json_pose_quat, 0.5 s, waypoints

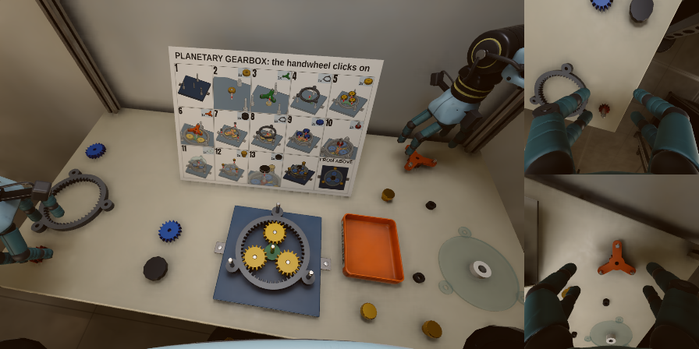R 518 -400 92, 0 1 -100, 17 -99 0, 93, tips 19 -55 131, 19 55 131, -19 54 131, -19 -54 131. L 291 367 134, 0 0 -100, -99 -17 0, 57, tips 18 36 131, 19 -37 131, -19 -36 131, -19 36 131. Base. Head -1 56. Camera 124 -1 541, 56 -1 -83, -2 -100 0
{"right": {"position": [0.518, -0.400, 0.092], "rotation": [0.003, -0.996, -0.084, -0.001], "gripper": 0.093, "thumb": [0.019, -0.055, 0.131], "index": [0.019, 0.055, 0.131], "middle": [-0.019, 0.054, 0.131], "ring": [-0.019, -0.054, 0.131]}, "left": {"position": [0.291, 0.367, 0.134], "rotation": [0.001, 0.764, -0.645, 0.000], "gripper": 0.057, "thumb": [0.018, 0.036, 0.131], "index": [0.019, -0.037, 0.131], "middle": [-0.019, -0.036, 0.131], "ring": [-0.019, 0.036, 0.131]}, "base": [0.000, 0.000, 0.000], "head": [-0.022, 0.970]}

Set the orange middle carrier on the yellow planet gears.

{"right": {"position": [0.522, -0.410, 0.027], "rotation": [0.003, -0.997, -0.077, -0.003], "thumb": [0.019, -0.054, 0.131]}, "left": {"position": [0.291, 0.366, 0.135], "gripper": 0.056, "index": [0.019, -0.036, 0.131], "middle": [-0.019, -0.035, 0.132], "ring": [-0.019, 0.035, 0.132]}}
